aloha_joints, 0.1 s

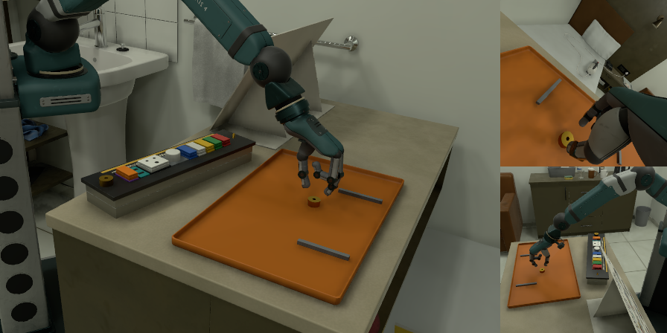R joints 60 50 76 18 0, 428 -602 49, 0 0 -100, 50 -86 -1, 17, tips 15 24 124, 15 69 125, 6 44 74. Torso joints 559. Base. Camera -97 -1274 475, 44 79 -43, 89 -46 6
[1.044, 0.865, 1.329, 0.306, 0.001, 0.18, 0.015, 0.024, 0.124, 0.015, 0.069, 0.125, 0.006, 0.044, 0.074, 0.559, 0.000, 0.000, 0.000]

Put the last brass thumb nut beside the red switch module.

[1.042, 0.868, 1.325, 0.306, 0.004, 0.18, 0.015, 0.024, 0.124, 0.015, 0.070, 0.125, 0.006, 0.043, 0.074, 0.559, 0.000, 0.000, 0.000]
